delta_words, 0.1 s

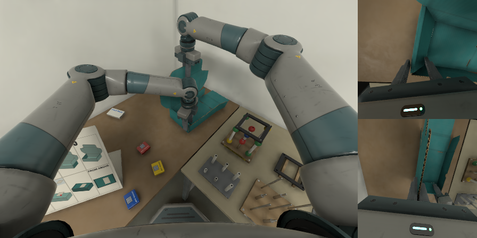R 40 412 617, 1 100 0, 67 -1 -74, 3. L 51 577 443, 5 100 6, 49 -8 87, 50. Base. Head -2 50. Camera 624, 0 77 64, 100 0 0

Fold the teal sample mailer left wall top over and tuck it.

R right 2 down 8 near 3 tipnear 2 ccw 1 tipright 1 close 3 L left 8 down 3 away 8 tipaway 1 cw 12 close 4 B500500500
